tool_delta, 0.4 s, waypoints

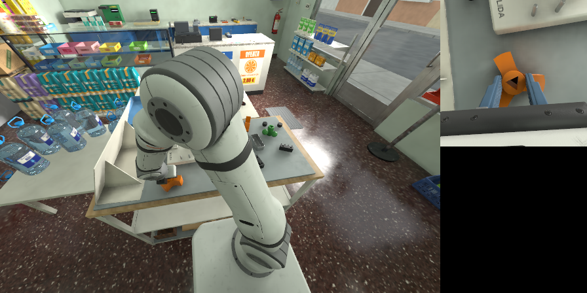R -238 599 353, -4 92 39, 99 -1 13, 37. Base. Camera 678, 0 74 67, 100 0 0

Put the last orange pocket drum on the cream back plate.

R547511448502500498486 B500500500
